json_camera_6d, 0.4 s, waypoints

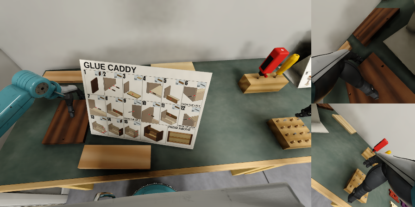R 487 84 415, 0 57 82, -9 -82 57, 96, tips 15 -12 123, 21 106 124, 4 106 125. L -357 9 620, 0 72 69, 2 69 -72, 96, tips 16 12 123, 21 -105 124, 4 -107 125. Base. Head -5 55. Camera 1342, 0 -57 -82
{"right": {"position": [0.487, 0.084, 0.415], "rotation": [-0.996, 0.071, -0.049, -0.086, -0.816, 0.571], "gripper": 0.096, "thumb": [0.015, -0.012, 0.123], "index": [0.021, 0.106, 0.124], "middle": [0.004, 0.106, 0.125]}, "left": {"position": [-0.357, 0.009, 0.620], "rotation": [1.000, -0.015, 0.009, 0.017, 0.694, -0.720], "gripper": 0.096, "thumb": [0.016, 0.012, 0.123], "index": [0.021, -0.105, 0.124], "middle": [0.004, -0.107, 0.125]}, "base": [0.000, 0.000, 0.000], "head": [-0.086, 0.959]}

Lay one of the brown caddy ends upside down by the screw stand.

{"right": {"position": [0.487, 0.085, 0.415], "rotation": [-0.996, 0.071, -0.049, -0.086, -0.816, 0.571], "gripper": 0.096, "thumb": [0.015, -0.012, 0.123], "index": [0.021, 0.106, 0.124], "middle": [0.004, 0.106, 0.125]}, "left": {"position": [-0.357, 0.039, 0.601], "rotation": [1.000, -0.015, 0.010, 0.018, 0.694, -0.720], "gripper": 0.096, "thumb": [0.016, 0.012, 0.123], "index": [0.021, -0.106, 0.124], "middle": [0.004, -0.107, 0.125]}, "base": [0.000, 0.000, 0.000], "head": [-0.084, 0.959]}
